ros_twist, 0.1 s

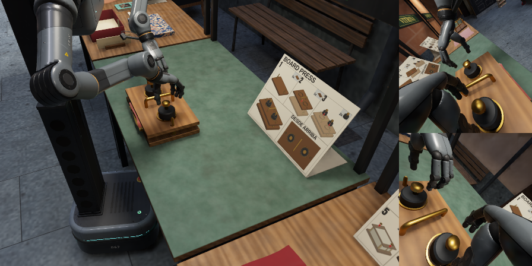R 343 -128 165, 0 0 -100, 76 65 0, 65, tips 16 6 124, 27 87 125, 6 88 124, -16 88 121. L 291 66 163, 1 0 -100, -49 87 -1, 65, tips 17 -6 124, 27 -88 125, 6 -88 125, -16 -88 121. Base. Camera 368 -1217 899, 7 76 -65, 99 -10 -1

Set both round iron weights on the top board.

right_twist: {linear: {x: 0.093, y: -0.104, z: 0.051}, angular: {x: -0.04, y: 0.02, z: -0.18}}
right_gripper: {position: 0.073}
right_thumb: {thumb_x: 0.000, thumb_y: -0.048, thumb_z: 0.000}
right_index: {index_x: 0.011, index_y: 0.048, index_z: 0.000}
right_middle: {middle_x: 0.000, middle_y: 0.048, middle_z: 0.000}
right_ring: {ring_x: -0.011, ring_y: 0.050, ring_z: 0.000}
left_twist: {linear: {x: 0.075, y: 0.111, z: 0.047}, angular: {x: 0.01, y: 0.07, z: -0.09}}
left_gripper: {position: 0.074}
left_thumb: {thumb_x: 0.000, thumb_y: 0.049, thumb_z: 0.000}
left_index: {index_x: 0.011, index_y: -0.040, index_z: 0.000}
left_middle: {middle_x: 0.000, middle_y: -0.050, middle_z: 0.000}
left_ring: {ring_x: -0.011, ring_y: -0.049, ring_z: 0.000}
cmd_vel: {linear: {x: 0.000, y: 0.000}, angular: {z: 0.00}}
